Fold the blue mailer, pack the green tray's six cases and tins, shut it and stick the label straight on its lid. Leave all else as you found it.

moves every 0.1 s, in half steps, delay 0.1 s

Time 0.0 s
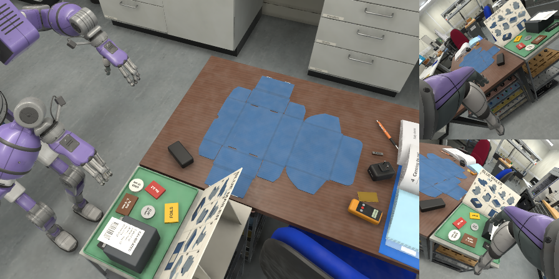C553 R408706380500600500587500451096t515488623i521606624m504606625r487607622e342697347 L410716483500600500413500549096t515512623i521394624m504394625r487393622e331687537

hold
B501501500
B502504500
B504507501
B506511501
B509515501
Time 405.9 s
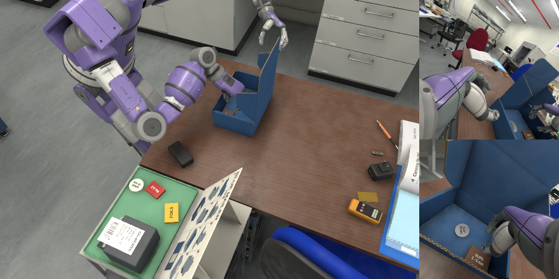C553 R511734467500600503593501464030t515525624i521570625m504570625r487570621e444708417 L551720527463541417409499540052t515486624i521419626m504420625r488419622e509642590

R437474468501478508500e462484443
R445488439501482506500t500499500
R453498420502486504500
R459502417502490504500
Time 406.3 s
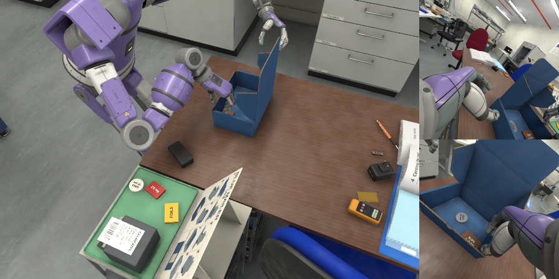C553 R499730457495600504597505476031t515524625i521570625m504570625r487570621e433704404 L551720527463541417409499540052t515486624i521419626m504420625r488419622e509642590

R459502419502490502500
R455502420500490502500e413452435
R451504418500492502500
R452508416500492500500
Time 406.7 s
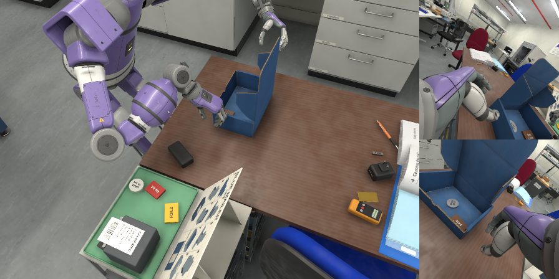C553 R490731440494600503598507483031t515524625i521570625m504570625r487570621e415695390 L551720527463541417409499540052t515486624i521419626m504420625r488419622e509642590

R451512418500492500500
R451512418500492500500
R451512420500492500500
R451512418500492500500
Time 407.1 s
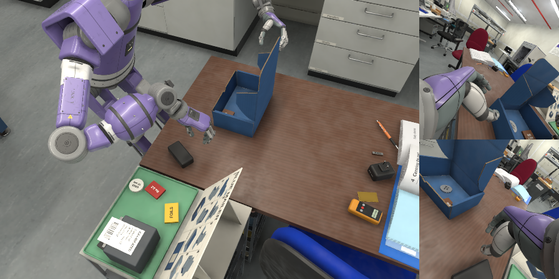C553 R480733423494600503599506489031t515524625i521570625m504570625r487570621e395680383 L551720527463541417409499540052t515486624i521419626m504420625r488419622e509642590

R453516418500492500500
R456518416498492498500
R457518416498494496500
R458518412498494496500
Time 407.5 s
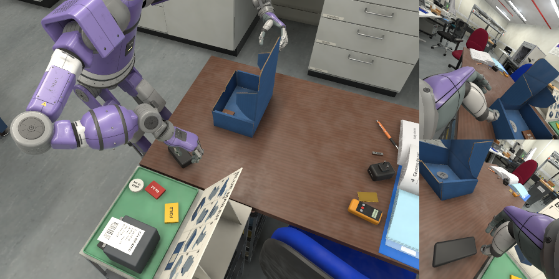C553 R470736405495600502600505495031t515524625i521570625m504570625r487570621e382662381 L551720527463541417409499540052t515486624i521419626m504420625r488419622e509642590

R466518411498494496500
R474520412497494494500
R476522413497494494500
R475522421496494496500
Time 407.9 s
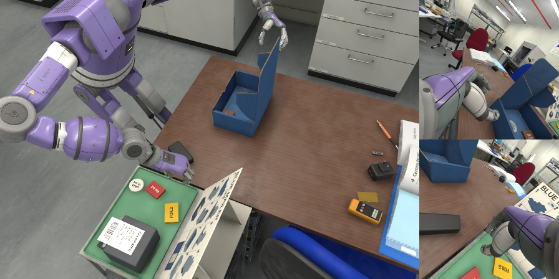C553 R464740387499600500600501499031t515524625i521570625m504570625r487570621e377653381 L551720527463542417409499540052t515486624i521419626m504420625r488419622e509642590

R482514448
R492506479
hold
hold
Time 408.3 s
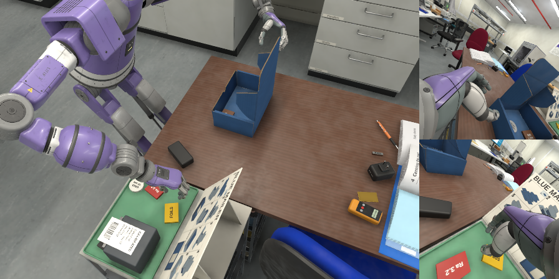C553 R462742380500600499600500501031t515524625i521570625m504570625r487570621e377652382 L551720527463542417409499540052t515486624i521419626m504420625r488419622e509642590

hold
Rt500496501i500505501m500496498r500499500
Rt500485502i498516502m500483486r501489495
Rt500477501i495528500m501476470r502472475
Rt500470498i495528498m502480460r502472458
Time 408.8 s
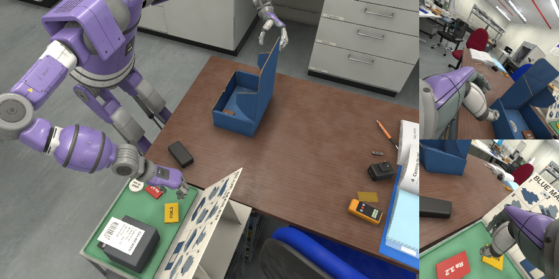C553 R462742380500600499600500501044t515511626i519585627m504553611r488557614e377652382 L551720527463542417409499540052t515486624i521419626m504420625r488419622e509642590

Rt500477497i496518497m502489466r502483454
Rt500486497i498509497
Rr501499489
Rm500501495r500500495
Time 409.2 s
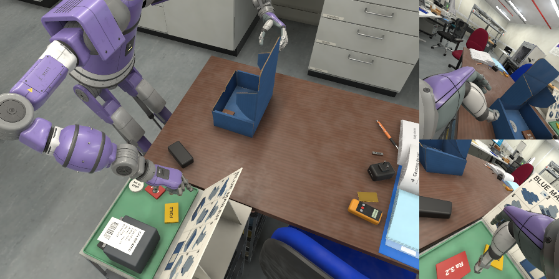C553 R462742380500600499600500501069t515489623i515602625m506543578r490540569e377652382 L551720527463542417409499540052t515486624i521419626m504420625r488419622e509642590

Rm500501497
hold
hold
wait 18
R499500494t500508501i500497500
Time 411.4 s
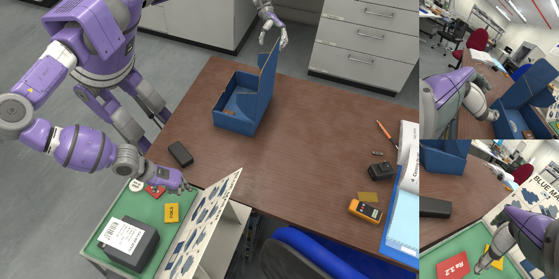C553 R462742380500600499600500501069t515488623i515601625m506544575r490540566e377652382 L551720527463542417409499540052t515486624i521419626m504420625r488419622e509642590

R497502488500498500500t500513501i500492500
R498504484t500515500i500490500
R498506484500498498500t500512495i500494499
R498506484t500506496i500493492
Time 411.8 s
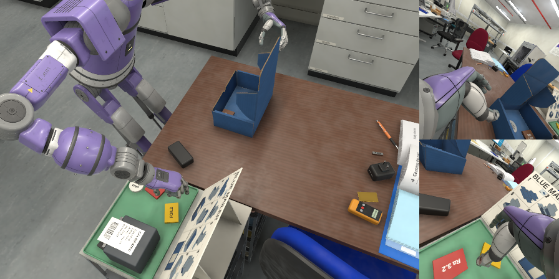C553 R461743378500600499600500502050t515502624i515591626m506544575r490540566e377652382 L551720527463542417409499540052t515486624i521419626m504420625r488419622e509642590

R496506483500498500500t500504494i500496494
R496506485t500502499i500497497
R498506486500498500500t500506498i500495499m500500499r500500499
R499504490t501500499i500500498m500500499r500500499
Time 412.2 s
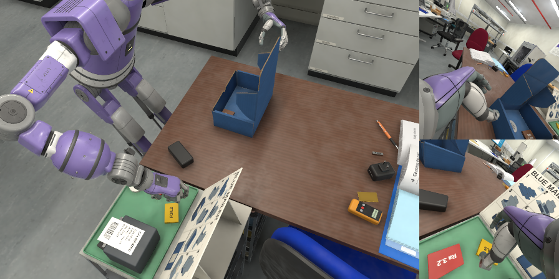C553 R461744375500600499600500503042t515508619i515586621m506544575r490540566e377652381 L551720527463542417409499540052t515486624i521419626m504420625r488419622e509642590

Rt499499498m499500500r500501500
Rt500497499m500500501r500500501
hold
Rt500502497i500497496
R499502494t500504497i500497500
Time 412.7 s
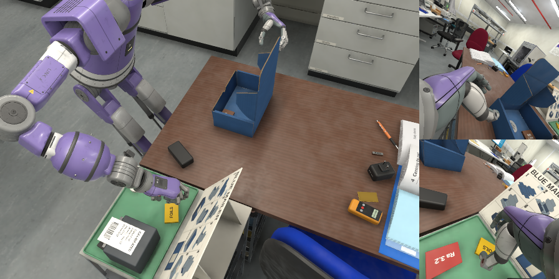C553 R461744374501600499600500504042t515508617i515586618m506544575r490540566e377653381 L551720527463542417409499540052t515486624i521419626m504420625r488419622e509642590

R499506490500498500500t500509499i500491499m500500498r500500498
R498508486t500502496i500498497m500500499r500500499
R496506485t500505500i500494498m500500498r500500498
R496506483500498500500t501509499i501491498m500500497r500500497
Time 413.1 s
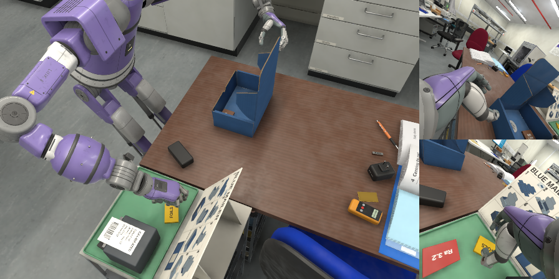C553 R460745371501600499600499504032t515515614i515579615m506544574r490540565e378654381 L551720527463542417409499540052t515486624i521419626m504420625r488419622e509642590

R498506486t500498499i500503500m500500501r500500501
Rt500501499i500500499m500500501r500500501
R500502496t499493497i499508497m500500502r500500503
Rt500499499i500501499r500500501
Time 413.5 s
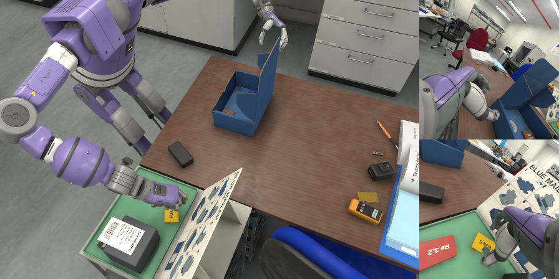C553 R460746369501600499600499505029t515516613i515578614m506544573r490540565e378655381 L551720527463542417409499540052t515486624i521419626m504420625r488419622e509642590

R500500500t500496498i500504498m500500501
Rt501500496i501499496
R498504496t500500499i500499499
R499508492t500505499i500495500m500500498r500500498
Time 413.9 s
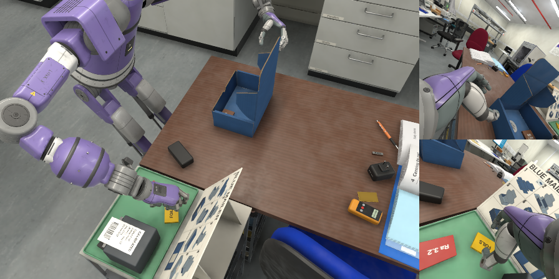C553 R460746369501600499600499505033t516514609i516579610m506544574r490540566e378655381 L551720527463542417409499540052t515486624i521419626m504420625r488419622e509642590

R499510490t500501500i500499499m500500499r500501500
R499508488t500503499i501496497m500500499r500500499
Rt500505499i501495497m500500497r500500497
Rt500506499i501494498r500500497
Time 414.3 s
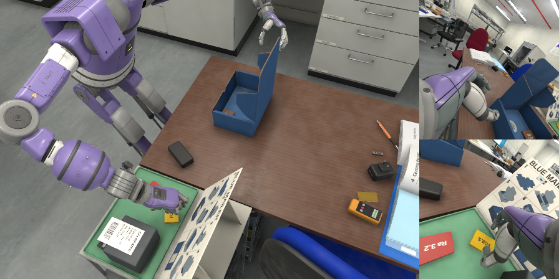C553 R460748367500600499600500505027t515518609i516575608m506544573r490540565e378657381 L551720527463542417409499540052t515486624i521419626m504420625r488419622e509642590

Rt500497499i499504500m500500502r500500502
Rr500500503
hold
R500502500t499496502i499504503
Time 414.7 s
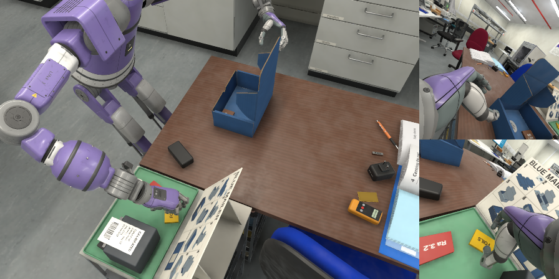C553 R460748367501600499600500505030t515516608i516578608m506544574r490540566e378657381 L551720527463542417409499540052t515486624i521419626m504420625r488419622e509642590

R500508500t499496504i499504505
R500514500
R500516500t500498502i500501502
R498516498
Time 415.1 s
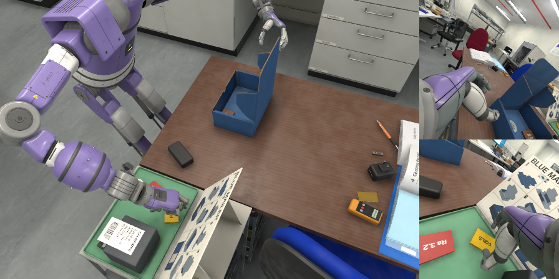C553 R460750367501600499600499505036t515512612i515582613m506544574r490540566e379659381 L551720527463542417409499540052t515486624i521419626m504420625r488419622e509642590

R498516498
R498514500
hold
hold
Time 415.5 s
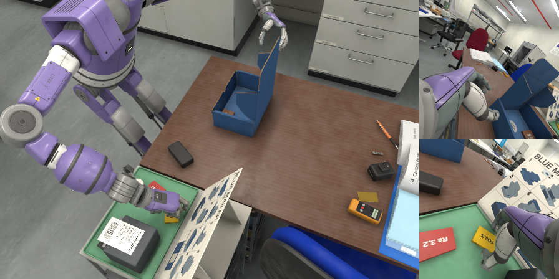C553 R459753367501600499600499505036t515512612i515582613m506544574r490540566e379660381 L551720527463542417409499540052t515486624i521419626m504420625r488419622e509642590

R500500500
hold
R500502500
R500510500
R498516500
R498518500
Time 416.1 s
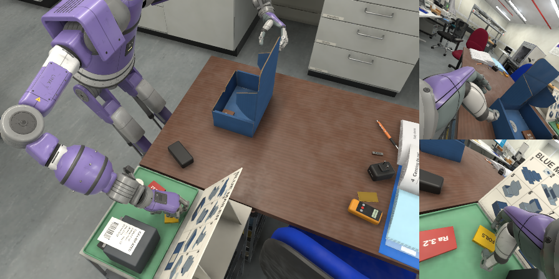C553 R459754367501600499600499505036t515512612i515582613m506544574r490540566e379661381 L551720527463542417409499540052t515486624i521419626m504420625r488419622e509642590

R500516500
R502512500
hold
hold
R500508500t500501498i500499498
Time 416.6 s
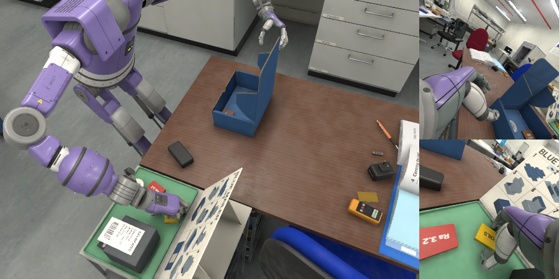C553 R459756367501600499600499505036t515512612i515581613m506544574r490540566e380663381 L551720527463542417409499540052t515486624i521419626m504420625r488419622e509642590

Rt501505495i501496495
R500506500i501495495
Rt501505497i501496497
Rt501505499i501496499
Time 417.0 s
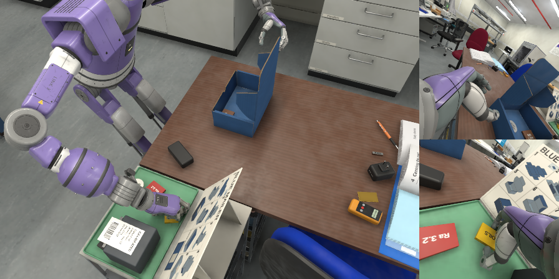C553 R459757367500600499600500505028t516517607i516576608m506544574r490540566e380664382 L551720527463542417409499540052t515486624i521419626m504420625r488419622e509642590

Rt501505500i501495500
Rt501505500
Rt500501499i500499499
R500502500t500503499i500497499m500500497r500500498
R500506500r500500497
R500510500t500504499i500496499m500500497
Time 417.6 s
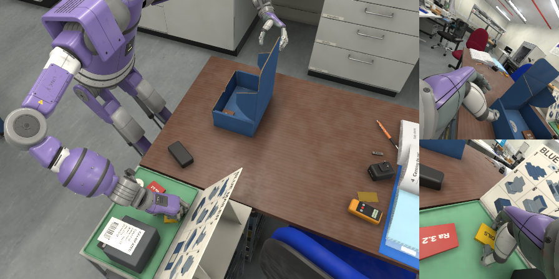C553 R460758367501600499600500505025t516519606i517575607m506544573r490540565e380664382 L551720527463542417409499540052t515486624i521419626m504420625r488419622e509642590

R500512502m500500497r500500497
Rm500500497r500500497
Rm500500497
Rm500500497r500500497
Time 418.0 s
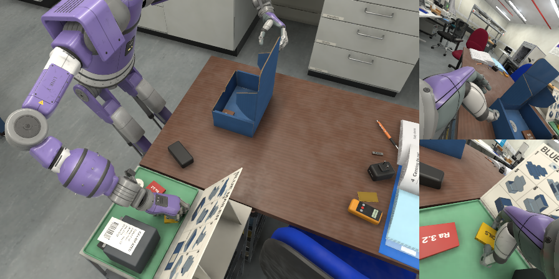C553 R460758367501600499600499505025t516519606i516574607m506544570r490540562e380665382 L551720527463542417409499540052t515486624i521419626m504420625r488419622e509642590

hold
Rm500500497r500501498
R498504500
R498496500
R500488500m500501499r500501499
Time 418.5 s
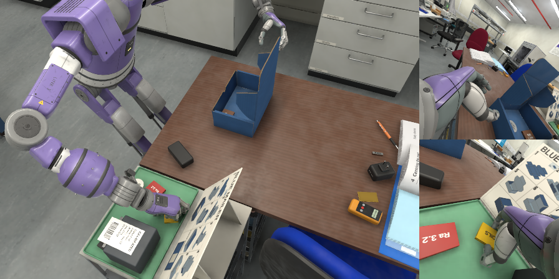C553 R459758367501600499600499505025t516520606i516574607m506544565r490541558e380664382 L551720527463542417409499540052t515486624i521419626m504420625r488419622e509642590

R502482500
R502478498
R500480498
R500480500
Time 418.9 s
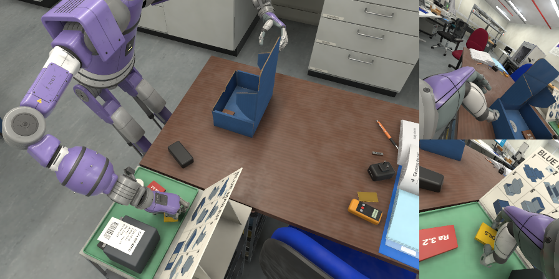C553 R460755366501600499600499505025t516520606i516575607m506545564r490542557e380662381 L551720527463542417409499540052t515486624i521419626m504420625r488419622e509642590

R500480500
R500486498
hold
hold
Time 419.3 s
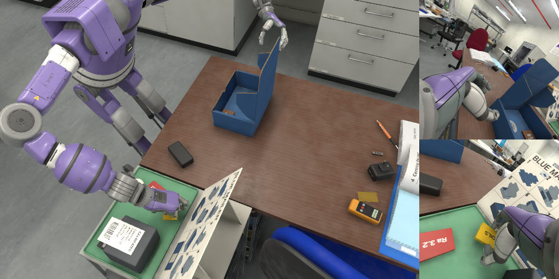C553 R459751366501600499600500505025t516520606i516575607m506545564r490542557e379659381 L551720527463542417409499540052t515486624i521419626m504420625r488419622e509642590

hold
R509484527500502500500
R518470554500504500500
R520466567500506500500
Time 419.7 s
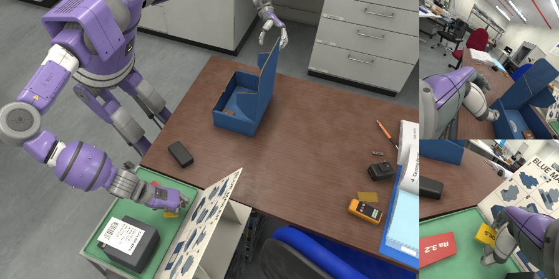C553 R461749370500600499600500504025t516520606i516575607m506545564r490542557e379658381 L551720527463542417409499540052t515486624i521419626m504420625r488419622e509642590

R520470571500506500500
R520472573502506502500
R519476575502506502500
R519478575500506502500
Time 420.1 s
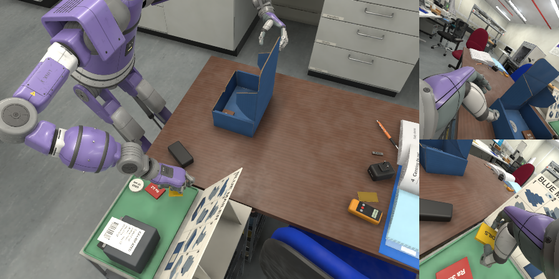C553 R465743384499600499600501500025t516520606i516575607m506545564r490542557e378655381 L551720527463542417409499540052t515486624i521419626m504420625r488419622e509642590

R517478577500506504500
R516480572502506504500
R516482570502506504500
R518484569501506506500e525540497
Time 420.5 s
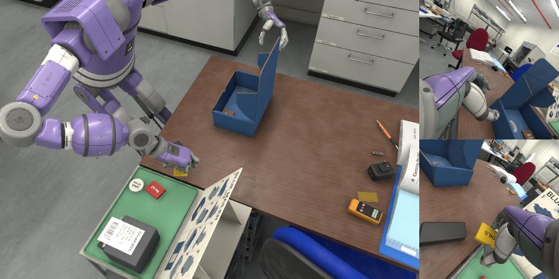C553 R469738402497600499600503495025t516520606i516575607m506545564r490542557e380660381 L551720527463542417409499540052t515486624i521419626m504420625r488419622e509642590

R522486569499506506500
R530488570500506504500
R534490572500506502500
R536488571500506502500
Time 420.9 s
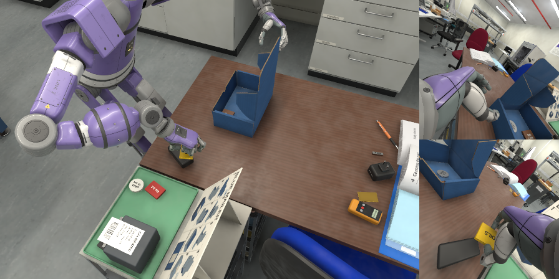C553 R474736416494600499599506491025t516520606i516575607m506545564r490542557e388673381 L551720527463542417409499540052t515486624i521419626m504420625r488419622e509642590

R538488571502506502500
R538488569500508500500
R538488567500508500500e577566527
R538488567500506500500
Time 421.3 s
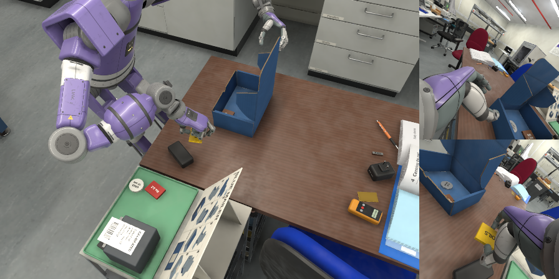C553 R481733429493600500599507486025t516520606i516575607m506545564r490542557e399686384 L551720527463542417409499540052t515486624i521419626m504420625r488419622e509642590

R537492565500506500500
R536494569500506500500
R540492571498508500500
R540494571498508500500
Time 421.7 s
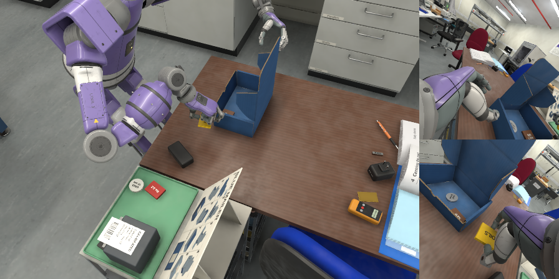C553 R490731445493600500598507481025t516520606i516575607m506545564r490542557e420700395 L551720527463542417408499540052t515486624i521419626m504420625r488419622e509642590

R538496569500508498500e578532556
R536500567500508498500
R536502567500510498500
R536506567498512498500
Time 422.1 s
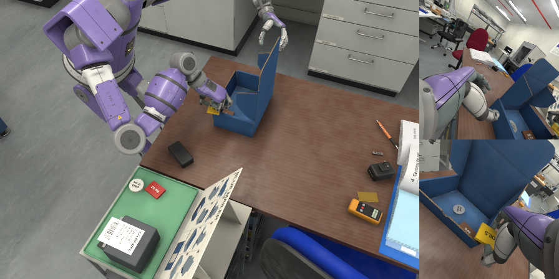C553 R498731459494600501596506474025t516520606i516575607m506545564r490542557e435707407 L551720527463542417409499540052t515486624i521419626m504420625r488419622e509642590

R541508563498514496500
R551512544499518494500
R562518521499520494500e539500543
R567530498499516494500
